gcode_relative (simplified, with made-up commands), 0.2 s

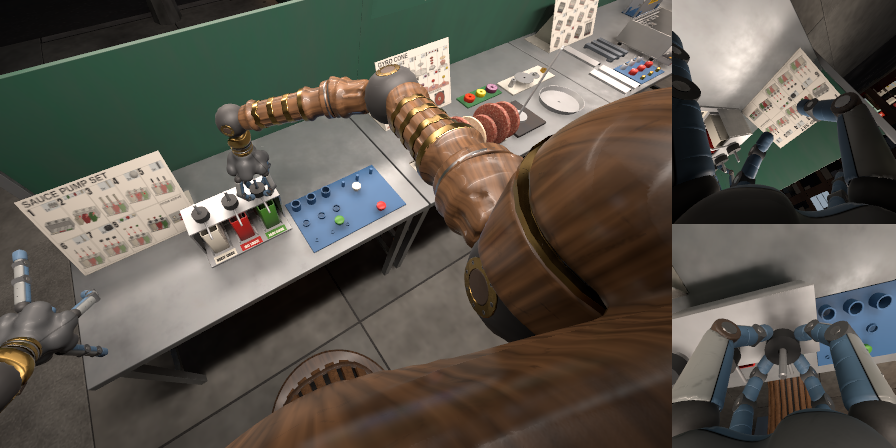R 763 -90 988, 0 -1 -100, -83 -56 0, 49, tips 0 -35 179, 33 0 179, 0 33 179, -35 0 179. L 570 440 1081, 75 2 -66, -3 100 0, 57, tips 0 39 179, 146 0 158, 0 -38 179, -145 0 158. Base. Camera 97 -29 1772, 45 -25 -86, -48 -88 0

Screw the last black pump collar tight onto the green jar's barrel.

T1 G91 G1 X-0.1 Y-0.4 Z0.2 A0.0 B0.0 C0.0 S44.7
T1 M100 (index) -1.3 0.0 0.0
T1 M100 (middle) 0.0 -1.3 0.0
T1 M100 (ring) -2.5 -0.1 0.3
T2 G91 G1 X0.0 Y0.0 Z0.0 A0.0 B0.0 C0.0 S57.7
